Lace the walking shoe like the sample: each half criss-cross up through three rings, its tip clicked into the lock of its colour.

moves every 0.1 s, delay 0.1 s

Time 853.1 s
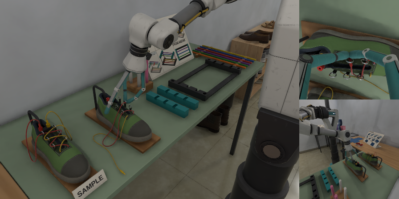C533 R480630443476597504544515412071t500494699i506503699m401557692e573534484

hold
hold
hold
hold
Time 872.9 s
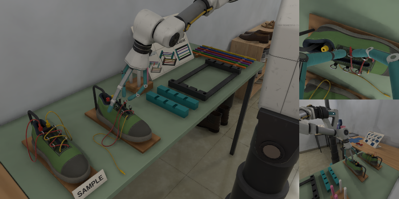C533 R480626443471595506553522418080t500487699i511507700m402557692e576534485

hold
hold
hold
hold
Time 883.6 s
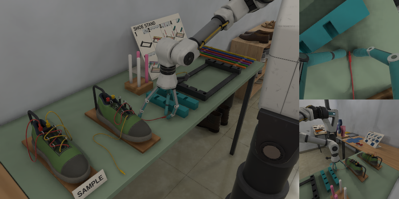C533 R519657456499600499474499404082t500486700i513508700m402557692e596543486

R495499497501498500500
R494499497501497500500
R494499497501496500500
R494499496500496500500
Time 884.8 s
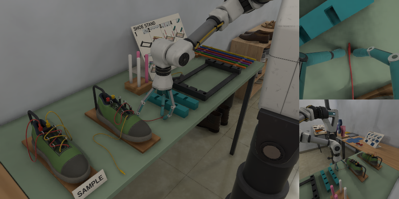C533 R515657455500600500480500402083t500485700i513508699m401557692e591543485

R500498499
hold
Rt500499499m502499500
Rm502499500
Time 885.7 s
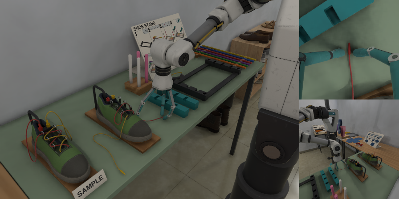C533 R515657454500600500480500402082t500484699i513508699m403556693e591543485

Rm502499501
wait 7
R501498499500500501500
hold
R501499499
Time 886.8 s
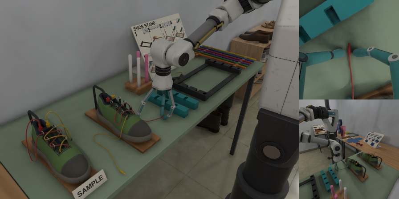C533 R515657454500600500480500402078t500485700i513508699m407553695e591543485

hold
R500500498
R500500498
R500500498
R500500499
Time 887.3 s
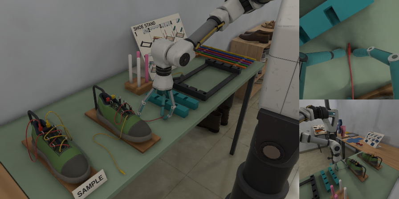C533 R516657454499600500480500402078t500485700i513508699m407553695e591544485

R500500499
Rt500499499
R500501499
Rt500498499
R500499499t500499500i501500500
Rt500500501i501500501
Rt500501501i502501502
hold
Rt500502500
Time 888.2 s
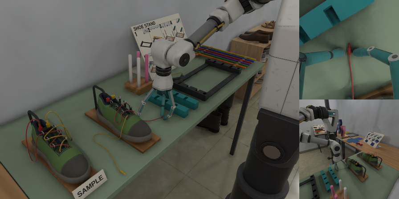C533 R515657454499600500480500402079t500484700i513508700m407553695e591544485

Rt500501500
Rt500505500i503502500
Rt500506500i493496499
Rt500507499
Rt500507499
Rt500506499i497498499
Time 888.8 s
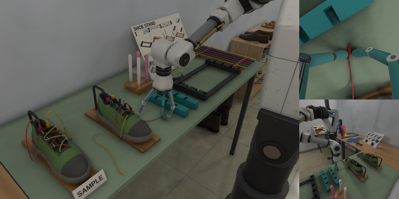C533 R515657454499600500480500402071t500491699i509505699m407553695e591544485

Rt500506499i497498499
Rt500506499i496497499
Rt500505498i495497498
hold
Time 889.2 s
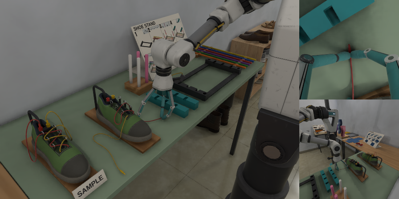C533 R515657454499600500480500402067t500496699i507505699m407553695e591544485

Rt500503498i494496498
Rt500500499
Rt500499500
hold
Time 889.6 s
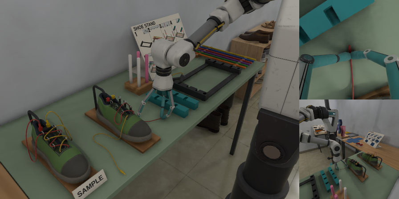C533 R515657454499600500480500402065t500498698i505505699m407553695e591544485

hold
Rt500496501i497496498
Rt500494502i495493498
Rt500493502i494492497
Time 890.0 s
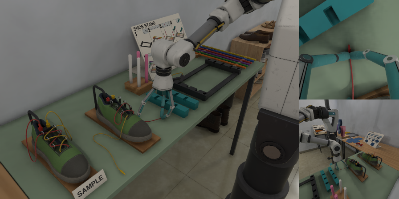C533 R515657454499600500480500402065t500495698i505504699m407553695e591544485

Ri493492497
Rt500501500i493494496
Rt500506499i493496496
hold
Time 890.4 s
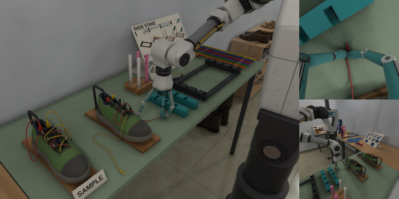C533 R515657454499600500480500402068t500489700i504500698m407553695e591544485

hold
hold
R500498498
R500496498
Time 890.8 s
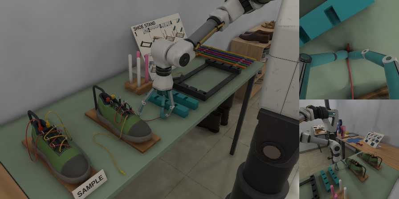C533 R515657455499600500480500402067t500491700i503502698m407553695e591544485

R500494498
R500492499
R500490498
R500488498
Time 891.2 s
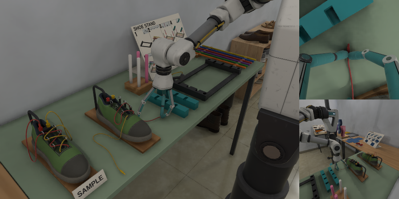C533 R515656454499600500480500402066t500492700i503502698m407553695e592543485

R500487498
R500487498
R500488498
R500490499
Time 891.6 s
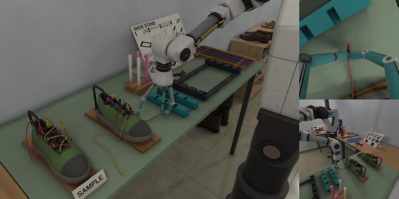C533 R515652454499600500480500402066t500492700i503502698m407553695e592541486

R500493499
hold
hold
hold
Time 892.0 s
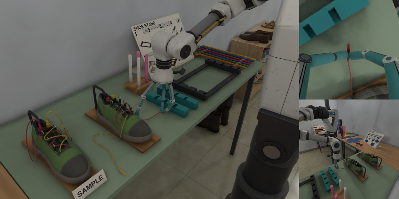C533 R515650454499600500480500402066t500492700i503502698m407553695e593540486

R500492501500499499500
R501485502501498499500
R501474505501497498500
R502467506501496497500
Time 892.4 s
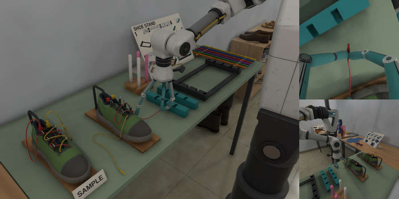C533 R516647455500600500482500402066t500492700i503502698m407553695e593539486

R502462507501495496500
R503462508502495496500
R504462511502495496500
R505463514502496496500e507477504
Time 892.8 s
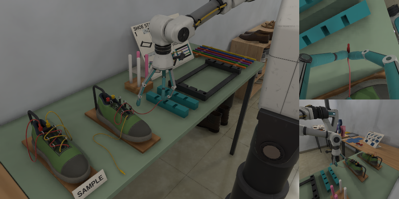C533 R516635458504600502487502401066t500492700i503502698m407553695e594534488

R507463516501496496500
R507463516501496496500
R508464516502496497500
R508465516502496497500
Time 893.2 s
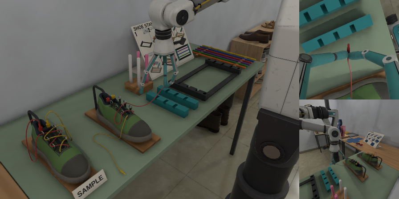C533 R519623464508600503492504400066t500492700i503502698m407553695e596526489

R509466517502497497500
R509467517501497496500
R507466516501496497500
R505464515501496497500
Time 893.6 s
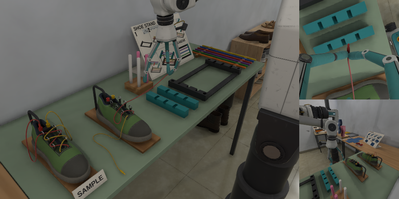C533 R522612470511599506496506400066t500492700i503502698m407553695e600521489

R504463513502496497500
R502462513502496498500
R501462513501496498500
R501462513501497498500e503482499
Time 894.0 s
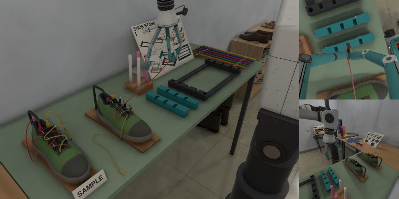C533 R523601475513599508501507400066t500492700i503502698m407553695e602516489

R500467511501497498500
R500474508
R500484504
hold
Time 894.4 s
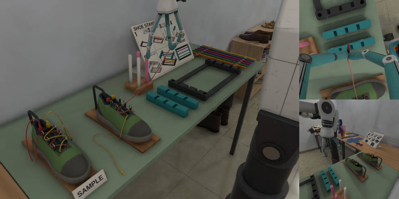C533 R524590480514599509505508400066t500492700i503502698m407553695e603511489

hold
hold
hold
hold
